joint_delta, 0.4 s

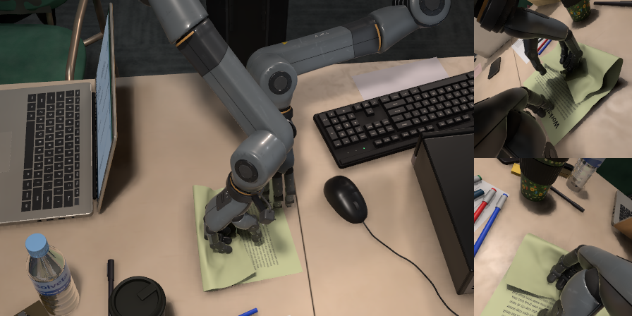R joints 88 11 -117 50 105 -65 144, 663 -36 25, 3 36 -93, 4 -93 -36, 39, tips 17 19 124, 26 75 124, 6 74 125, -15 75 121. L joints 37 31 -66 102 17 -82 78, 519 21 25, -15 0 -99, -99 -8 15, 96, tips 17 13 122, 29 -106 123, 6 -107 125, -18 -107 121. Torso joints 632. Camera 1333 -57 1202, -59 1 -81, 2 100 0

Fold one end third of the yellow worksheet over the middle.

R492495502483500498489504t500500500i500502501m500505501r500500500 L501497502490513503494500t500500500i500500500m500498500r500500500
